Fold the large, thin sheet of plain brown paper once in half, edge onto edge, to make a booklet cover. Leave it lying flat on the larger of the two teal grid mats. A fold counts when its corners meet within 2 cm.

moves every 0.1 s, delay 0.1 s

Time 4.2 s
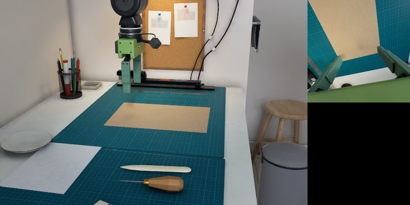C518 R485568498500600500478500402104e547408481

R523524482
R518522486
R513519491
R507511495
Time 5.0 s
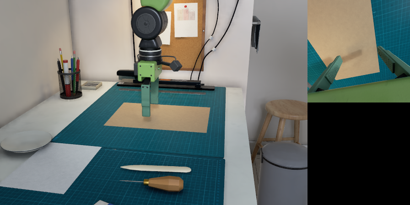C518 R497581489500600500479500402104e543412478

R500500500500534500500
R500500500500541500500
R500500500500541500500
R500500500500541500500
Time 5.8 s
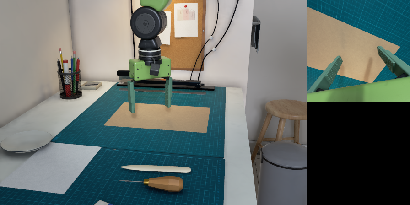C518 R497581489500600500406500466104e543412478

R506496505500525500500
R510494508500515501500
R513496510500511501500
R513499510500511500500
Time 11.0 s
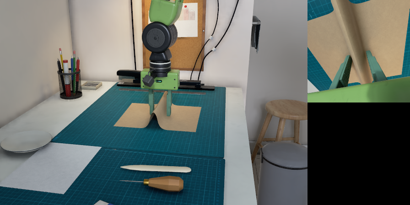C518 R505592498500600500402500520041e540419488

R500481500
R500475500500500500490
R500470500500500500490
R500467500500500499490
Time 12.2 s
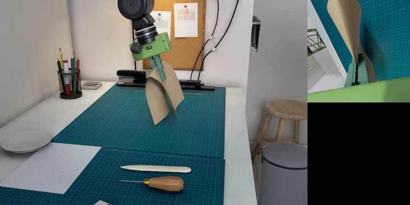C518 R508566498534594493408534519002e548408484

R506500498496500481500
R505501499496500481500
R504504499496500481500
R502506500496500481500
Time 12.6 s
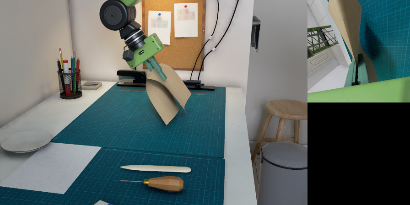C518 R510566497558581488421559517002e539419486

R500509500496499481500
R497512501497499482500
R492517502497500484500
R487522503497500487500
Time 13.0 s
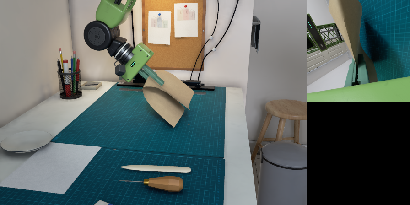C518 R509569497577562485439578513002e529436488

R483527504498500492500
R481528503
R483525503
R486521503501500501512
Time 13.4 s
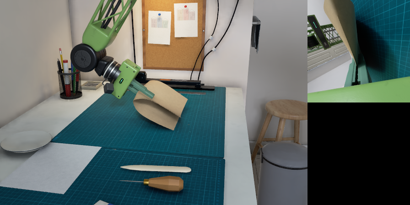C518 R501580499582554483447584511002e521455490

R488516503501500502500
R490512502501500505521
R491508502502500511500
R493504502503500516508
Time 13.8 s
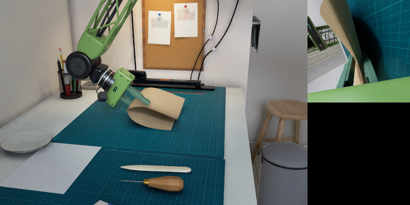C518 R497587500579558484443581512023e518462490

R493502502504500518500
R492502502504500519510
R492500501504500519500
R491500502504500519518
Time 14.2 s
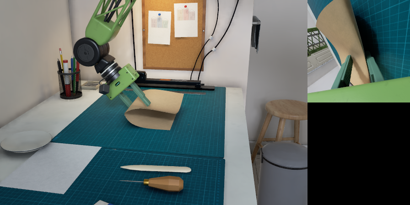C518 R493588501562578487424563516039e523450489

R489500502504500519500
R488497503504500519517
R490497502504500519500
R493496501504500519493
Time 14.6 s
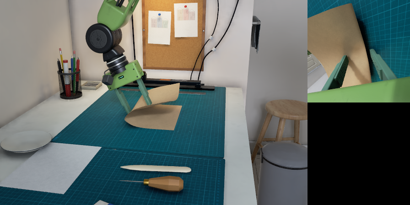C518 R489587502538592492410539519062e529436488

R497495501503500519500
R500496500503500519475
R505498499504500518500
R507499498504500516476
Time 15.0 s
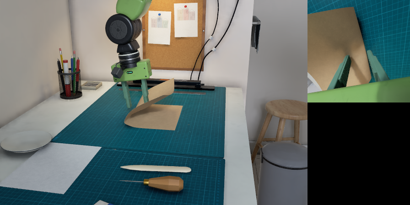C518 R488586502512599497403512520040e536424487

R508501498502500509500
R508502498
R505502499
R502501500500500500500
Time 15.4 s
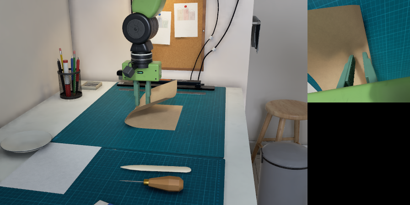C518 R492586501500600500402500520022e540419487

hold
hold
hold
R499500500500494500486
R497500501500487500500
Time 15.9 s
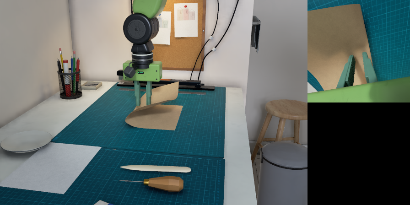C518 R492586501500600500402500519022e540419487

R498500501500475500500
R499500500500465500500
R500500500500460500500
R500500500500459500500
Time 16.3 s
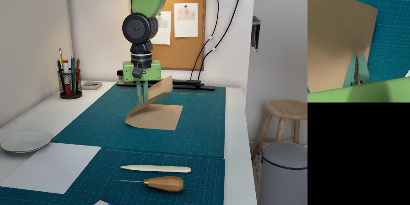C518 R491586501500600500402500479006e540419487

R500500500500459500500
R500500500500458500500
R500500500500458500500
R500500500500459500507
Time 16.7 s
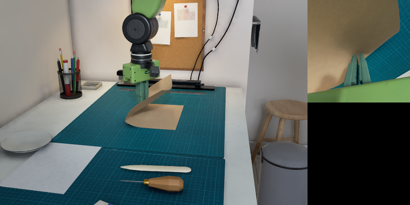C518 R491586501500600500433500426006e540419487

R500500500500459500500
R499500500500466500514
R496501500500481500500
R493504499500494500508
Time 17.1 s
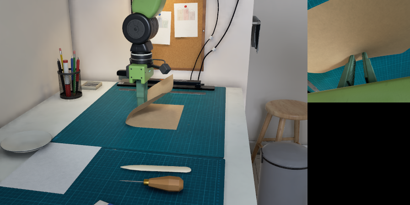C518 R491586501500600500479500402023e540419487

R491507498
R492509498
R493511499
R495511500
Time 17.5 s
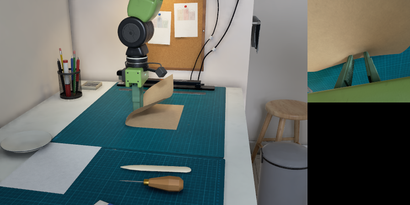C518 R487589501500600500481500402028e538422486

R497511500
R499510500
R499510500
R499507499500500500511
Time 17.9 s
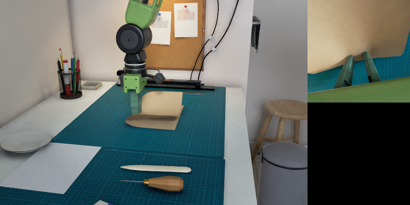C518 R486593501500600500481500402028e535426487

R499506497
R498506494500500500527
R498505491
R498505489500500500535
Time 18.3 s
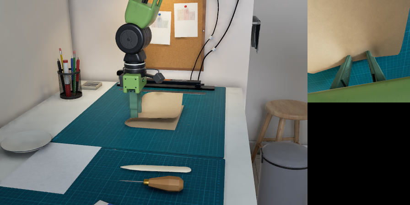C518 R486592499500600500481500402044e535426486

R498505487
R498505487500500500531
R498506488
R498505488500500500527
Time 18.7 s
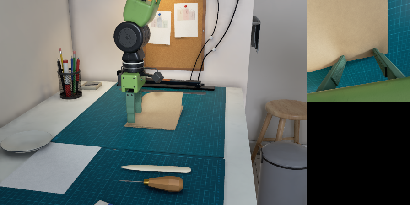C518 R485591495500600500481500402082e535424483

R498506490
R499504491
R500501495
R500495498500500500490
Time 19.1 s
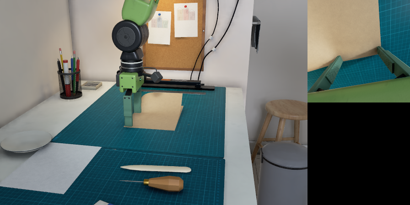C518 R484590491500600500481500402103e535423480

R499487502500500500490
R498483507500500500490
R498485511500500500490
R499492514500500500490
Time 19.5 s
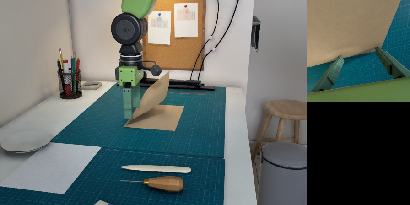C518 R484585493500600500482500402091e537420479

R501498515500501500466
R502501513
R502502507500500500500
hold
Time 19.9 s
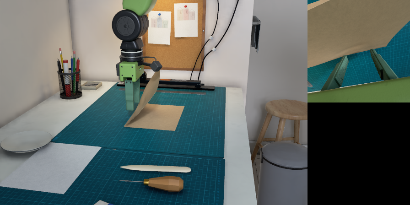C518 R484584499500600500481500402056e539419483

hold
hold
R502505508500501500482
R505511515500502500476
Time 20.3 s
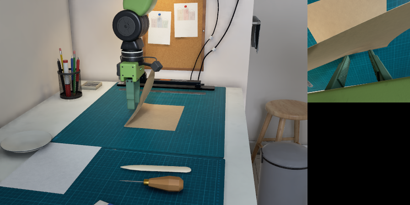C518 R484584499500600500481500402052e539419484

R506516515
R505516509
R503515505
R502513503
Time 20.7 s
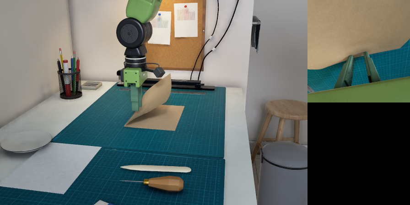C518 R486590504500600500479500402028e537423488

R501512501
R500510500500500500511
R501506503
R501506506500500500527
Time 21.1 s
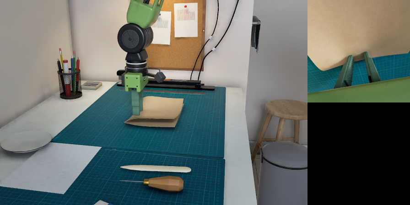C518 R487593505500600500479500402030e536426490

R502506508
R502506509500500500532
R502506510
R502505511500500500532
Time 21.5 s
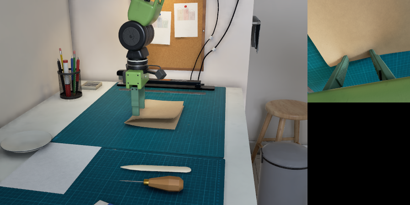C518 R488592508500600500479500402064e537425491

R502506510
R503506511500500500526
R503506511
R503505511
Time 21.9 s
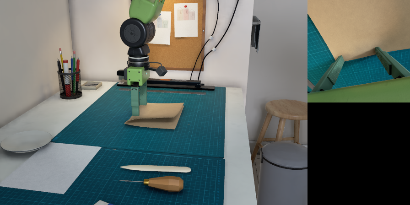C518 R488590512500600500480500402098e538424494

R501503506
R501497503500501500490
R502488503500507500490
R503480502500513500490
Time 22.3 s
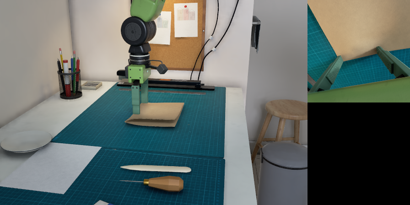C518 R489589515500600500478500403094e540424496

R507476503500516500490
R510479504500519500471
R508487503500528500500
R503496501500536500500
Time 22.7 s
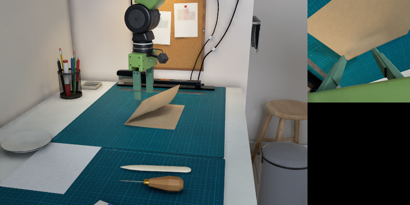C518 R492580516500600500452500412069e545416496

R500501500500540499500
R500500500500540500500
R500500500500540500500
R500500500500541500500
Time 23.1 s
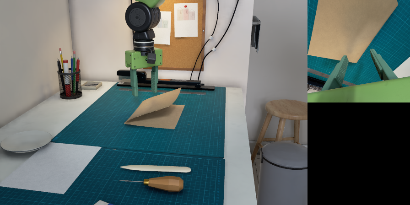C518 R492579516500600500412500453063e546415496

R499501500500541500500
R500500500500541500500
R500500500500534500500
R500500500500518500500
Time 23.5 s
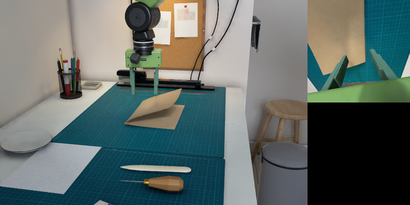C518 R492579516500600500401500511063e546415496

hold
hold
R503510502500501500497
R505519504500502500500
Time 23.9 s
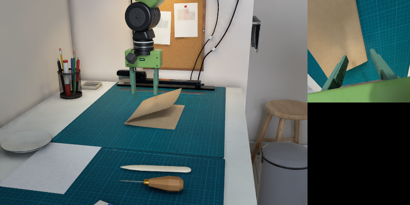C518 R492580516500600500402500521062e546415496

R504523504
R501519502
R500517500
R500515500
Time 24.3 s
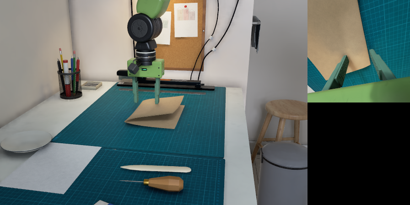C518 R494589517500600500402500522060e542421498

R500511500
R499509500500500500496
R499507500
R497508501500500501491
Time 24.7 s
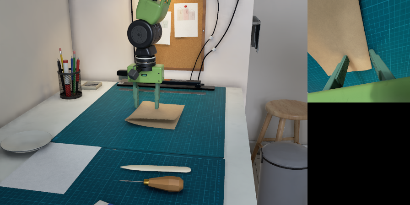C518 R494592517501600500402501522057e540425499

R496508501
R496508501500500501490
R495508501
R494508501501500502493
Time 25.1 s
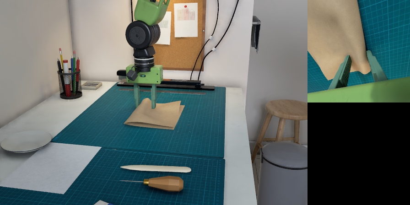C518 R493593517502600499402502522042e539426499

R494508501
R495507501500500502500
R495506501
R496505501500500502505
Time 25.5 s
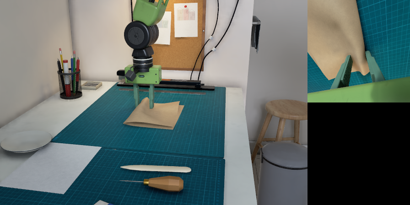C518 R492593518502600500402502522037e539426499

R498501500
R501496499500500502511
R502486497
R502476494500500501510
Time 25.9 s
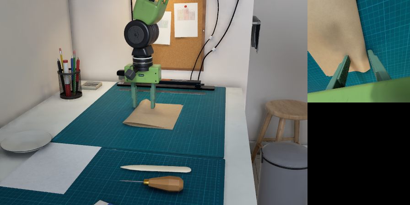C518 R492591517501600500402501522052e540425499

R500474484
R497478473
R492487461
R488494454
